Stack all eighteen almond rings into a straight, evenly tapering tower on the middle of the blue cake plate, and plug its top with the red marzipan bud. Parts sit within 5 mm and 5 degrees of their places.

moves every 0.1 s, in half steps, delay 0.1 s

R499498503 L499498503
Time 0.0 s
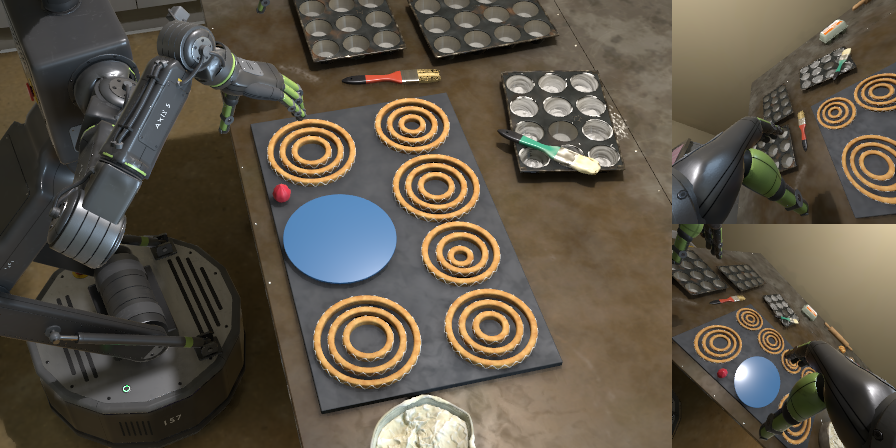C550 R469784546500600500591500542096t515488623i521606624m504606625r487607622l472604602e413772478 L479795633500600500409500458096t515512623i521394624m504394625r487393622l472396602e426761693

B500498499
B500491497
B499483494
B499474491
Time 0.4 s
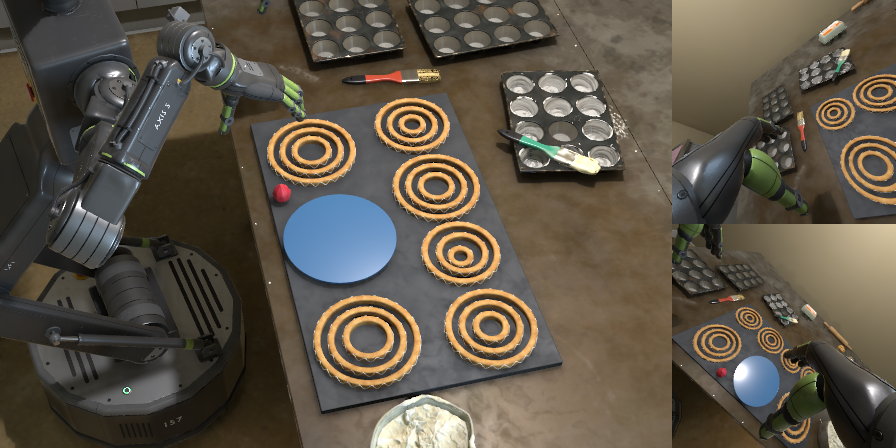C550 R470784543500600500591500541096t515488623i521606624m504606625r487607622l472604602e413772474 L481795630500600499409500459096t515512623i521394624m504394625r487393622l472396602e428760689

B498466488
B498459486
B498453484
B497448482
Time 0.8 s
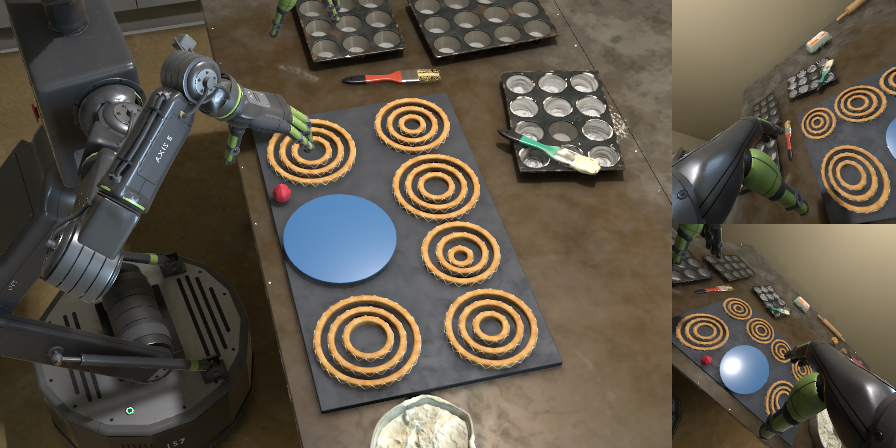C550 R474784522500600500593500538096t515488623i521606624m504606625r487607622l472604602e414772457 L488795609500600500407500463096t515512623i521394624m504394625r487393622l472396602e438760671

B497445481
R497498499 B497443480
B497442480
B496443480
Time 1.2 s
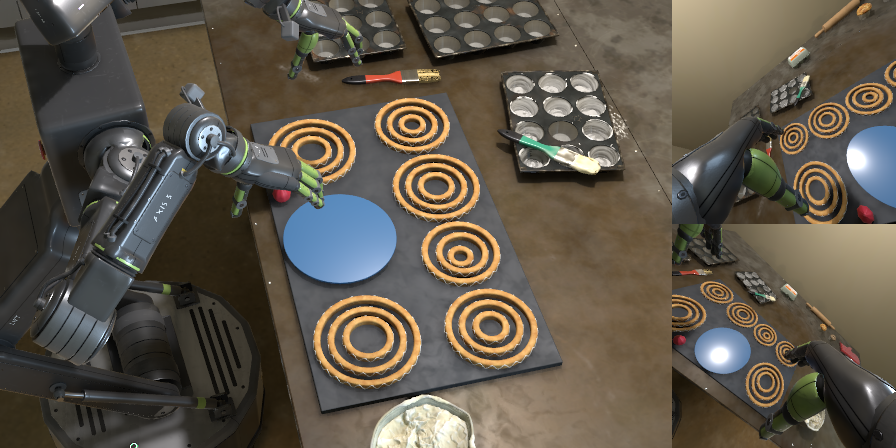C550 R478784493500600500595500532096t515488623i521606624m504606625r487607622l472604602e414772433 L498795580500600500405500468096t515512623i521394624m504394625r487393622l472396602e451760644

B497444481
L496498505 B497447482
B498452483
B498457485
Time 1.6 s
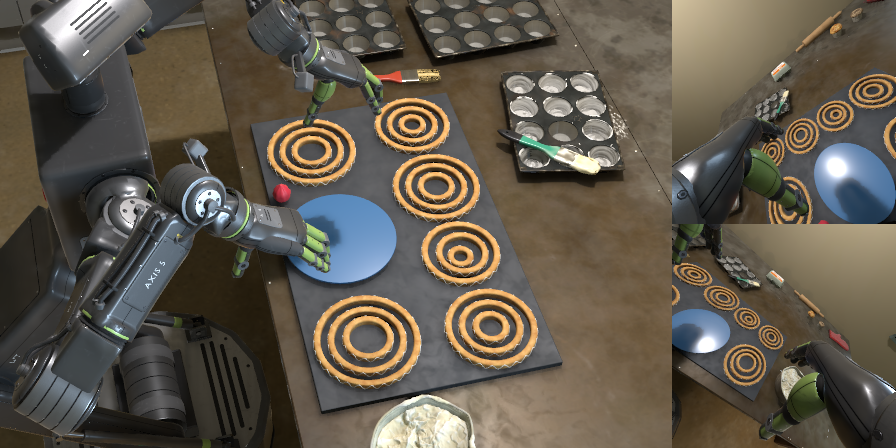C550 R480784469500600500596500527096t515488623i521606624m504606625r487607622l472604602e414772415 L504795554500600500404500473096t515512623i521394624m504394625r487393622l472396602e459761625

B498464487
B498472490
B499480493
B500488496
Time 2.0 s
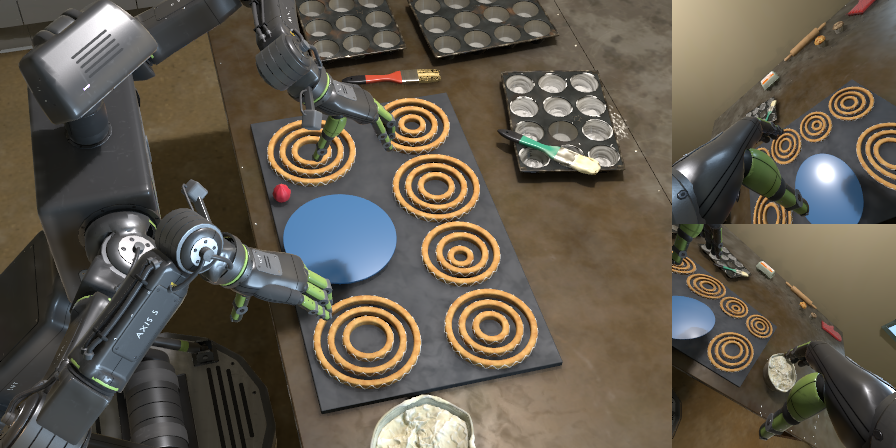C550 R480784451500600501597500524096t515488623i521606624m504606625r487607622l472604602e412772396 L507795535500600500403500477096t515512623i521394624m504394625r487393622l472396602e467761605

hold
hold
hold
hold
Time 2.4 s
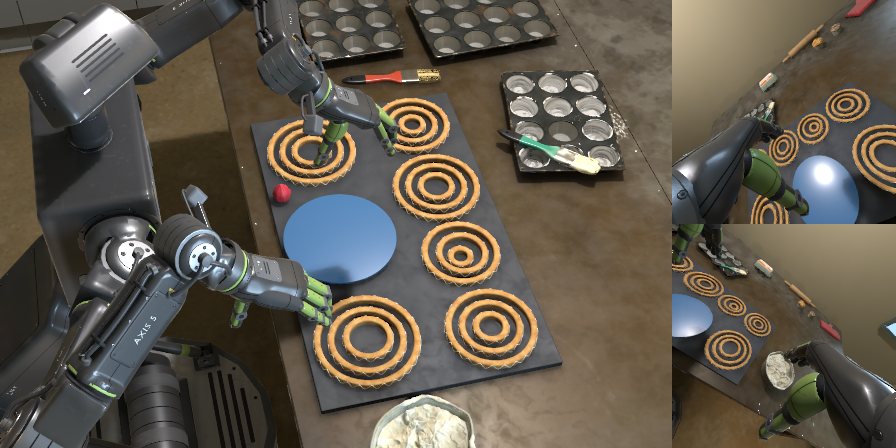C550 R481784451500600500597500523096t515488623i521606624m504606625r487607622l472604602e412772395 L508795535500600500403500477096t515512623i521394624m504394625r487393622l472396602e467761604

hold
hold
hold
hold
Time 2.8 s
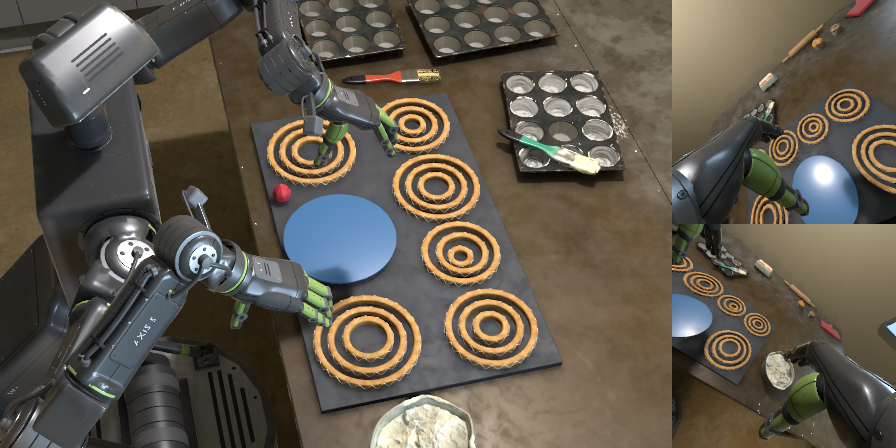C550 R481784450500600501597500523096t515488623i521606624m504606625r487607622l472604602e412772395 L508795534500600500403500477096t515512623i521394624m504394625r487393622l472396602e468761603

hold
E513498
E540493
E574488
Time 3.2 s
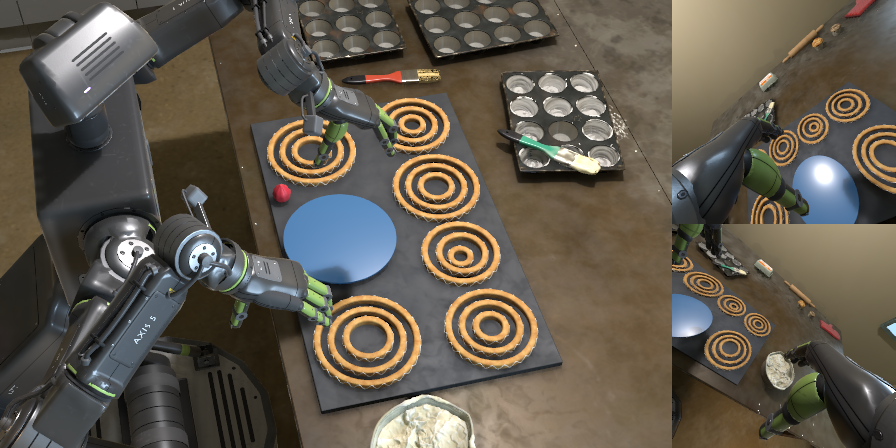C550 R481784450500600500597500523096t515488623i521606624m504606625r487607622l472604602e412772395 L508795535500600500403500477096t515512623i521394624m504394625r487393622l472396602e467761603

E604483
E623480
E625479
E611481
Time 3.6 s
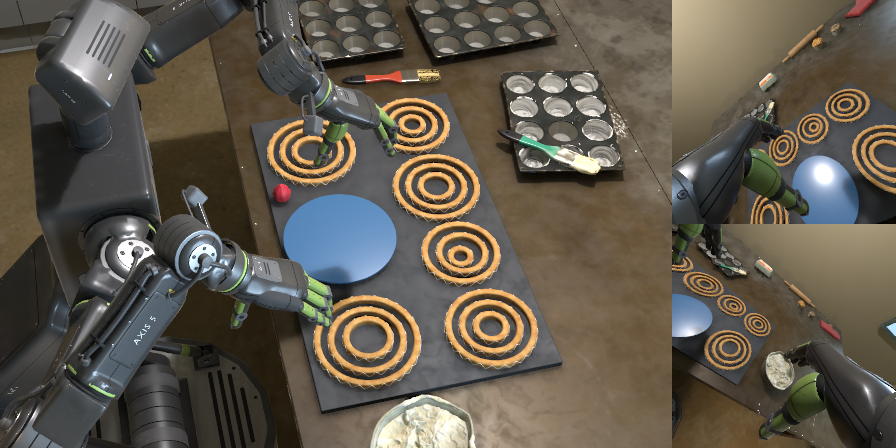C550 R481784450500600500597500523096t515488623i521606624m504606625r487607622l472604602e412772395 L508795534500600500403500477096t515512623i521394624m504394625r487393622l472396602e467761603

E582486
hold
hold
hold
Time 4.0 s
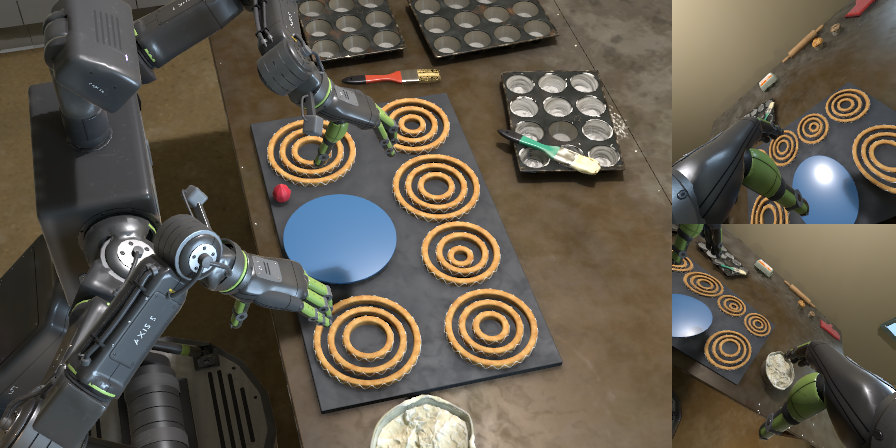C550 R481784450500600500597500523096t515488623i521606624m504606625r487607622l472604602e412772395 L508795534500600500403500477096t515512623i521394624m504394625r487393622l472396602e467761603

hold
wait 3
R500500502 L500502502
R500512502e500516500 L500514502e501514496
R500530502e500534500 L500530502e501532496
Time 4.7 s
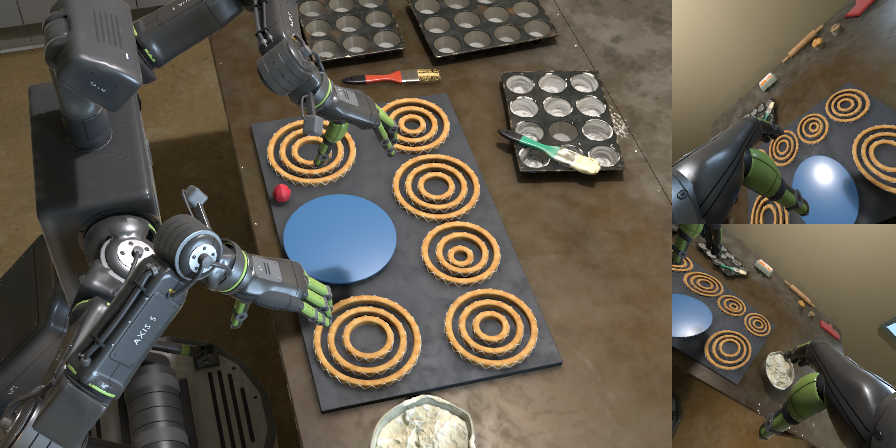C550 R481785450500600500597500523096t515488623i521606624m504606625r487607622l472604602e412773395 L508796534500600500403500477096t515512623i521394624m504394625r487393622l472396602e468762603

R498542501e498546500 L498544501e500544498
R498548501e496548499 L498548501e502546499
R500546502e496546499 L500546502e502544499
R500538502e498542500 L500540502e500540498
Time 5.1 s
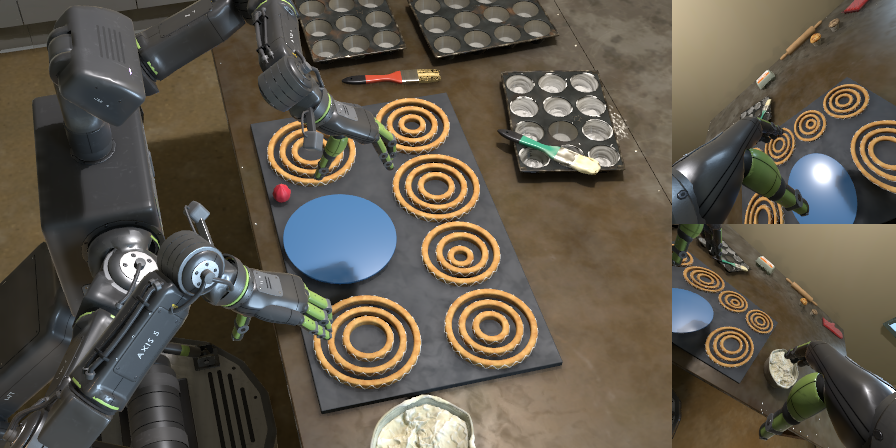C550 R481795450500600500597500523096t515488623i521606624m504606625r487607622l472604602e411783395 L507806534500600500403500477096t515512623i521394624m504394625r487393622l472396602e468771603

R500526502e504536501 L500528502e499534496
hold
R499500504
hold
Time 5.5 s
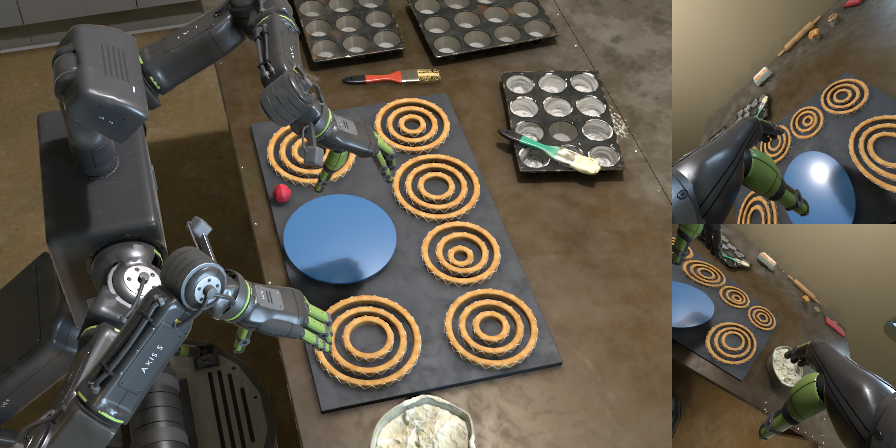C550 R481799450500600500597500523096t515488623i521606624m504606625r487607622l472604602e412788395 L508811534500600500403500477096t515512623i521394624m504394625r487393622l472396602e468776603

hold
hold
hold
Li499500500m500508500r500503501
Li497500500m500530494r500525500l501510505
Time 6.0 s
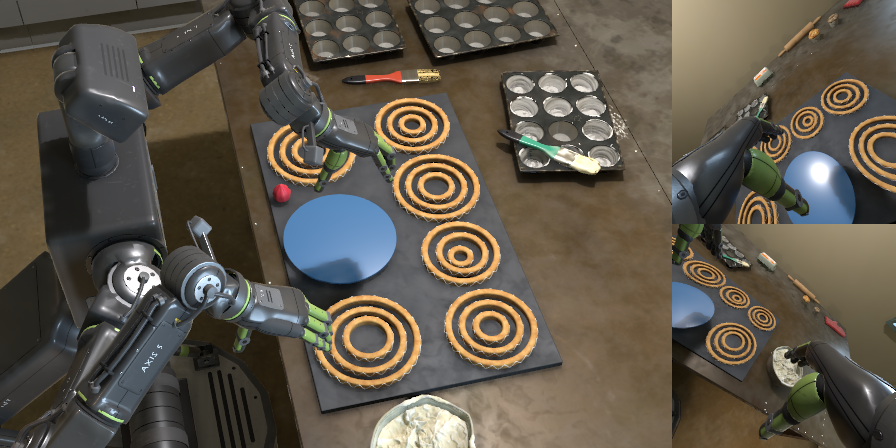C550 R481799450500600500597500523096t515488623i521606624m504606625r487607622l472604602e412788395 L508811534500600500403500477096t515512623i521394624m504394625r487393622l472396602e468776603

Li495500500m501553474r501555484l504540505
Li495500500m502551453r502559458l507562483
Lm502530457r502538446l506552457
Lr502512462l503524456
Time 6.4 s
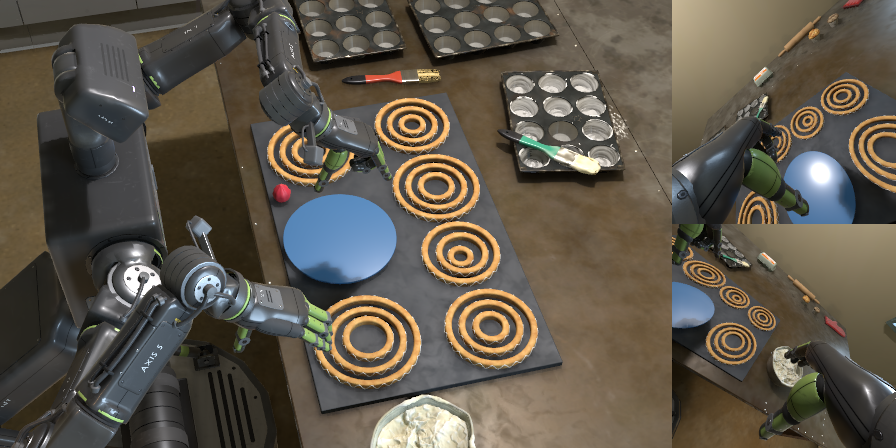C550 R481799450500600500597500523096t515488623i521606624m504606625r487607622l472604602e412788395 L508811534500600500403500477073t515512623i516395624m505453589r489455593l477450598e468776603

Ll500502473
Ll500500493
Lr500500499l501500498
Ri499500500m500492500r500498500 Ll501500498
Ri497500500m500470494r500475500l501490505 Ll500500498
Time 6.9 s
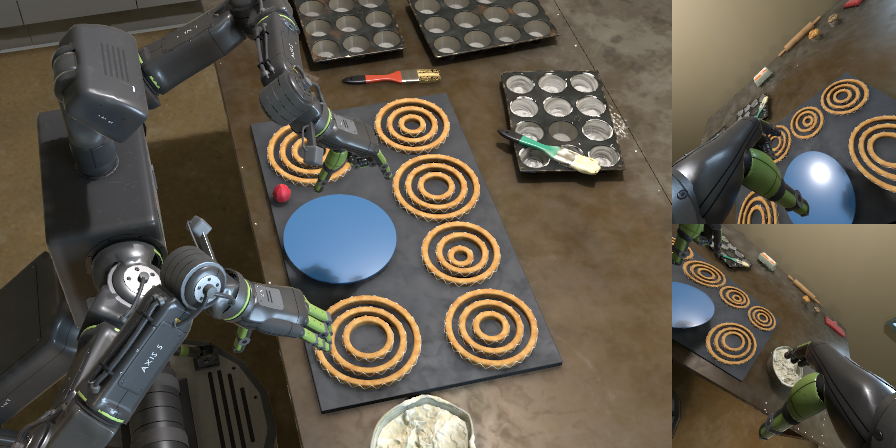C550 R481799450500600500597500523096t515488623i521606624m504606625r487607622l472604602e412788395 L508811534500600500403500477072t515512623i515395624m506457575r490460567l479462562e468776603

Ri495500500m501447474r501445484l504460505 Ll500500499
Ri495500500m502449453r502441459l507438483
Rm502470457r502462446l506448457 Ll500499500
Rr501487462l503476456
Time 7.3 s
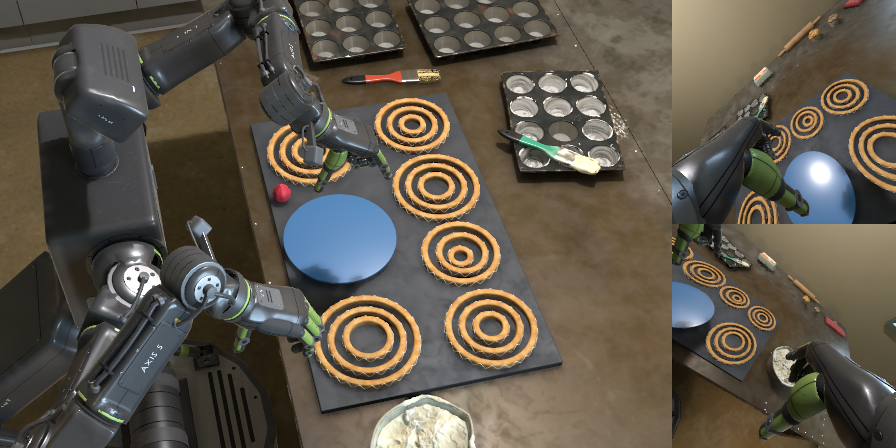C550 R481799450500600500597500523073t515488623i516605624m505547589r489545594l477550598e412788395 L508811534500600500403500477072t515512623i515395624m506457575r490460567l479462560e468776603

Rr501499484l500498473
Rl500500493
Rr500500499l501500498
Rr500500499l501500498
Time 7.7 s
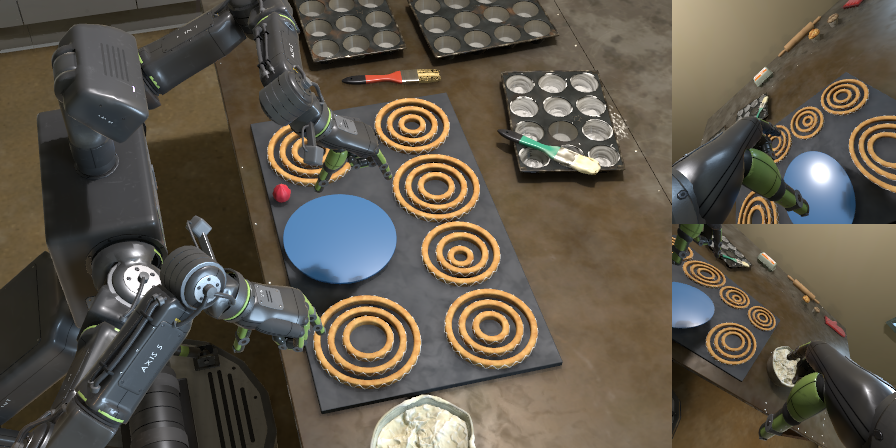C550 R481799450500600500597500523072t515488623i515605624m506543575r490540566l479539560e412788395 L508811534500600500403500477072t515512623i515395624m506457575r490460567l479461560e468776603

Rl501500498
Rl500500499
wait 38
R500490502e498494500 L500490502e500492498
R500474502e498478500 L500474502e500476498
R500458502e500462500 L500458502e500460498
R501448502e502454500 L499450504e499452498
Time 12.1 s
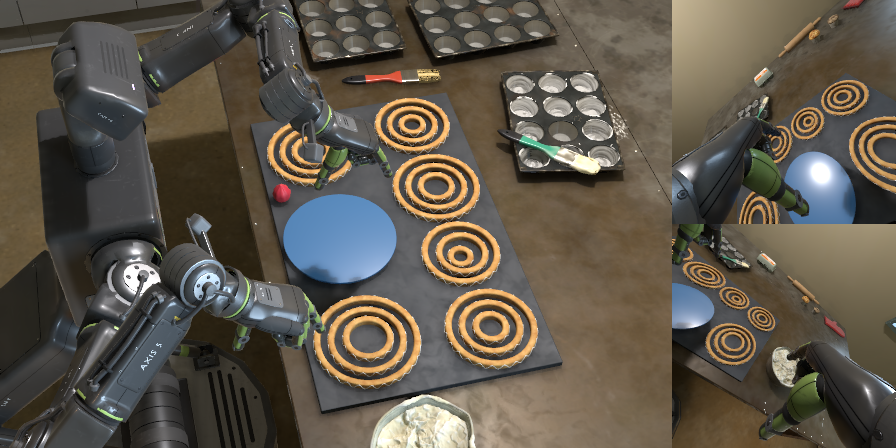C550 R480797450500600500597500523072t515488623i515605624m506543575r490540566l479538560e412785395 L508808534500600500403500477072t515512623i515395624m506457575r490460567l479461560e468774603

R501446502e504454501 L499448504e499454498
R499452504e502458500 L500452502e501458496
R499456504e498460500 L500456502e501458496
R500466502e496466499 L500468502e502462499
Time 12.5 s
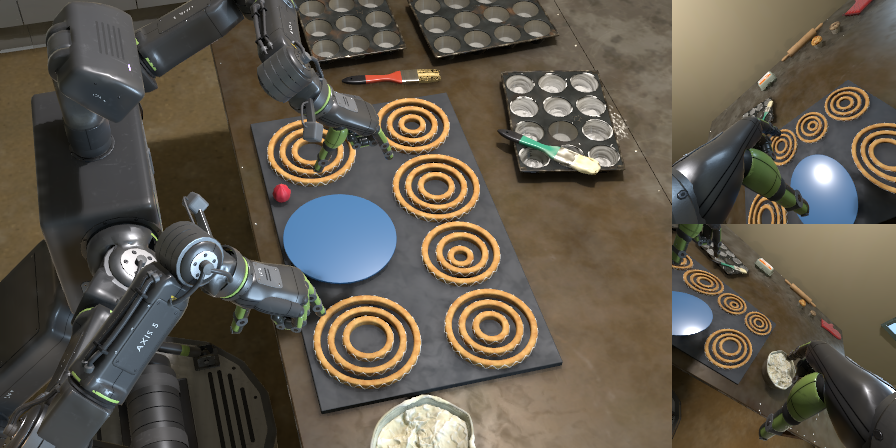C550 R481785450500600500597500523072t515488623i515605624m506543575r490540566l479538560e412773395 L508796534500600500403500477072t515512623i515395624m506457575r490460567l479461560e467761603

R500482502e494478499 L500482502e502476500
R500494502
hold
hold
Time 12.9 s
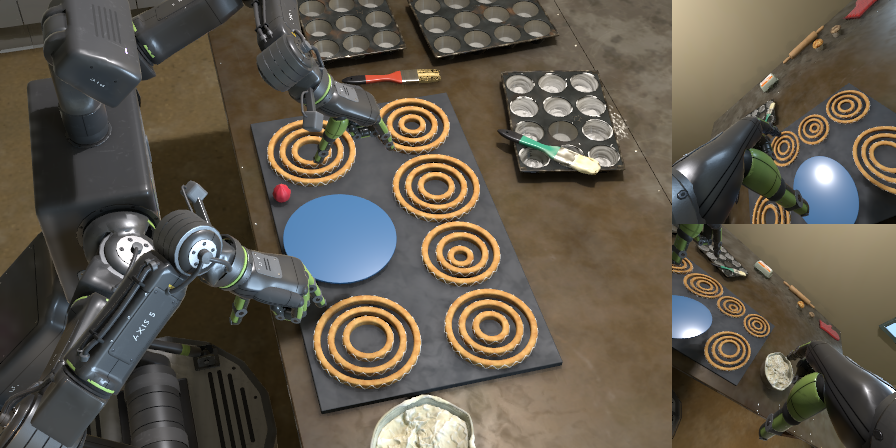C550 R481782450500600500597500523072t515488623i515605624m506543575r490540566l479538560e412770395 L508793534500600500403500477072t515512623i515395624m506457575r490460567l479461560e468759603

hold
hold
hold
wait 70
R517504504t500504501i500496501 L503508503e500498500
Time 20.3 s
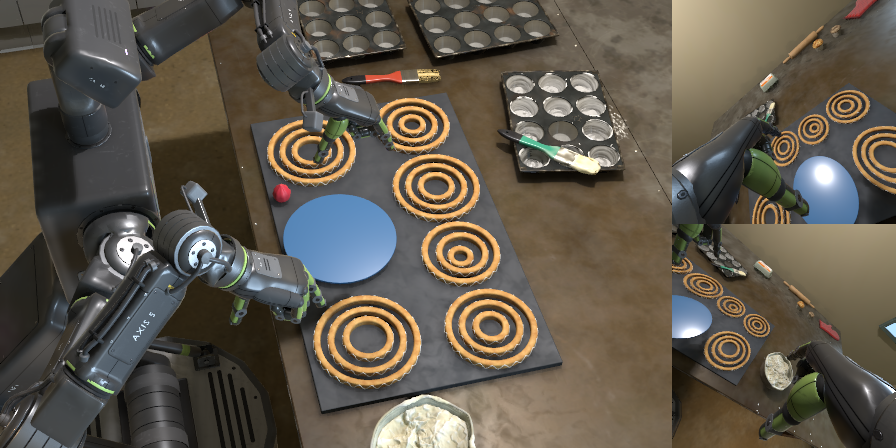C550 R481782450500600500597500523072t515488623i515605624m506543575r490540566l479538560e412770395 L508793534500600500403500477072t515512623i515395624m506457575r490460567l479461560e467758603

R537512507500502500500t500505502i500491503m500500499r500500499l500501499 L508520502e500496500
R560522508502504500500t500503501i500497501r500501500 L513536497498504500500e500500502
R578532511504506499500r500501500 L514550491496506499500t500496501i500504501e505516503
R589540515504506499500r500500501 L513560487492512500500t500495502i500509503m500500499r500500499l500500499e511534507
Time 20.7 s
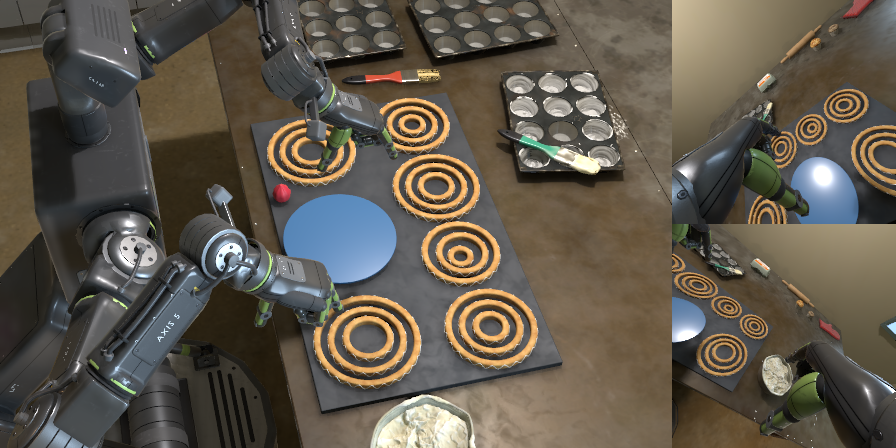C550 R493787451499600502598500521064t515492624i515599626m506543574r490541566l478539559e421769395 L510801533500600499402500479070t515511623i515396624m506457575r490460567l479461560e468759604

R592544518506508499500 L512564482488516499500t500497501i500503501
R587556523507512498500 L511568480488518499500
R576568525507514498500 L510568476488518499500
R559578527509514498500 L509568471488518499500
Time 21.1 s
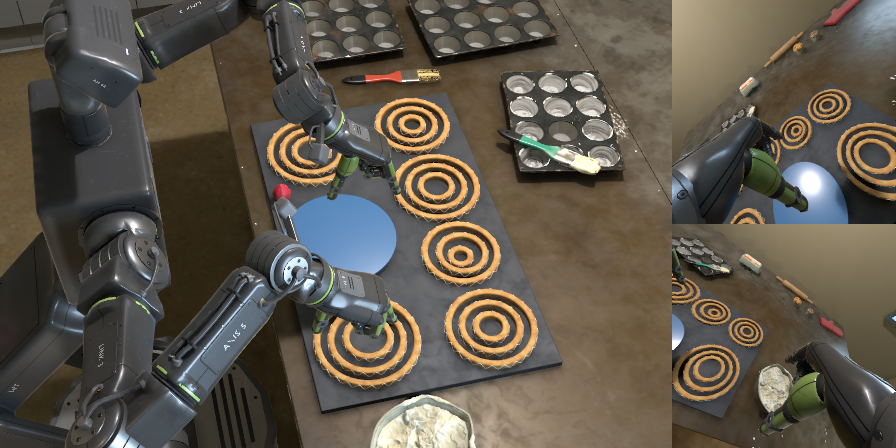C550 R509797455499600506599500515064t515492624i515598626m506543574r490540567l479539559e434771395 L513814529499600492400498490064t515508624i515401626m506457574r490460566l478461559e470767606

R546584530511514497500e549552502 L511568472488518499500
R527590533511516497500e535550500 L509568473486518499500
R510594533511518497500e518534500 L508570477486518499500
R492596531511518498500e502506499 L507570479488518499500
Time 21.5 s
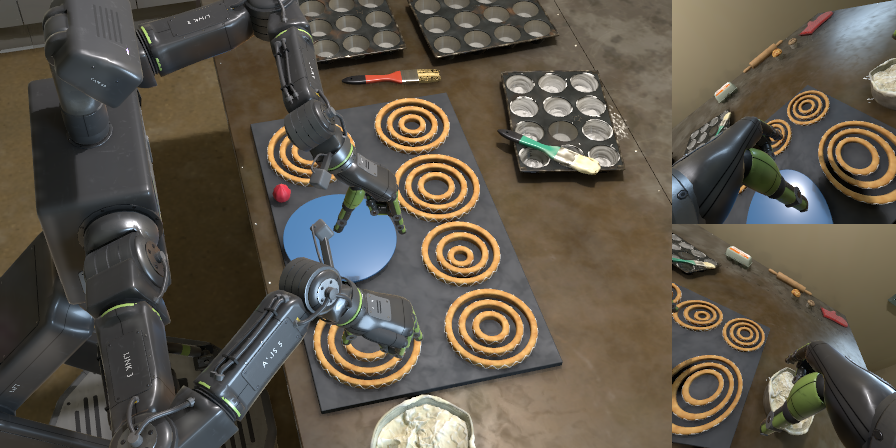C550 R518817461501599514600499503064t515492624i515599626m506543574r490540567l479539559e444780395 L515829522498598483400498504064t515508624i515402626m506457574r490460566l478461559e472779607

R479596528511518498500e498490500 L509566481488516499500
R468598523511518498500e498494500 L507566481488516497500
R464596520513518499500e505512503 L507568481488516497500
R465588516513518499500e508520502 L509562481490514500500
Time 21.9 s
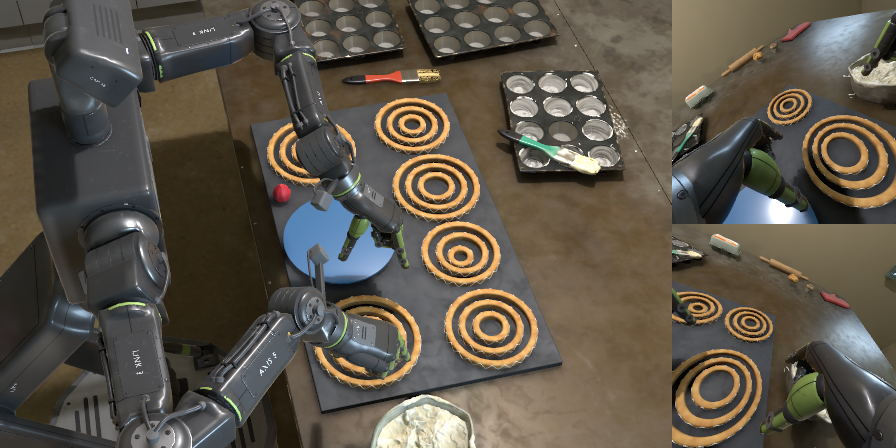C550 R514838466504598521599498490064t515492624i515599626m506543574r490540567l479539559e445782395 L517844517496597475401500517064t515508624i515402626m506457574r490460566l478461559e473791608

R471580511511518498500 L509554488492510500500
R478562507509514498500 L506542493494506499500
R485542503506510499500 L502532499
R491520502 L502516500
